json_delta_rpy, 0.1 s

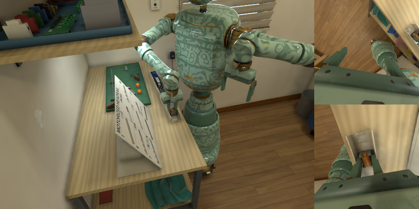R 398 88 31, 0 1 -100, 88 -47 -1, 28. L 310 385 247, 0 1 -100, 0 -100 -1, 110. Base. Camera 998 686 735, -50 -61 -61, -74 67 -6

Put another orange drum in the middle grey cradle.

{"right": {"position": {"x": 0.1, "y": -1.9, "z": 13.3}}}
